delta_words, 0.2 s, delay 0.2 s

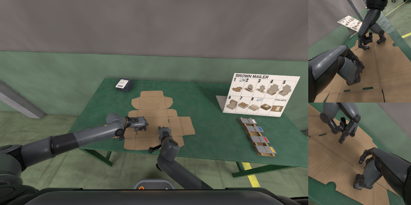R 49 660 275, 0 99 14, -4 -14 99, 21, tips 17 21 108, 26 72 109, 6 43 75, -13 40 67. L -65 639 323, 24 97 9, -91 26 -34, 0, tips 23 -44 81, 24 -48 124, 6 -44 75, -13 -40 67. Base. Head 0 49. Camera 666, 0 75 66, 100 0 0

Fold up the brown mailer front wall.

R down 4 tipaway 0 close 1t500500499i500500500m500500500r500500500 L right 0t500500500i500501500m500500500r500500500 B500500500 E499500
